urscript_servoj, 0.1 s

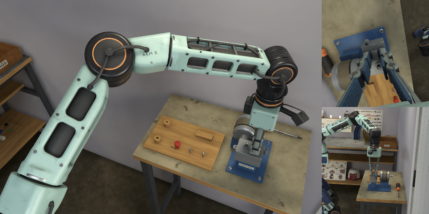R joints 17 60 -65 75 54 76 26, 405 -467 119, 0 -2 -100, -95 31 0, 21. Torso joints 330. Base. Camera -95 -310 773, 69 15 -71, 14 -99 -8
servoj([0.3022, 1.0559, -1.1346, 1.3135, 0.9430, 1.3231, 0.4596])
rq_move(216)
set_torso([0.330])
set_base([0.000, 0.000, 0.0000])

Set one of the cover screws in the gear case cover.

servoj([0.3026, 1.0419, -1.1412, 1.3027, 0.9308, 1.3403, 0.4670])
rq_move(211)
